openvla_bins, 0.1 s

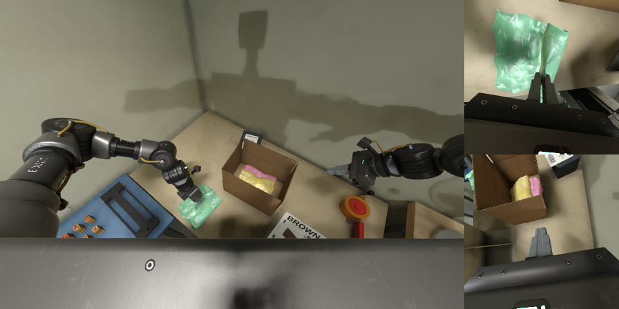R 364 62 569, -50 22 84, 50 -72 48, 0. L -156 211 706, 25 71 66, 72 32 -62, 6. Base. Head 0 56. Camera 784, 0 -56 -83

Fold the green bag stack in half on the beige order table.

128 128 128 128 128 128 0 123 128 137 125 133 126 3 128 128 128 128 128
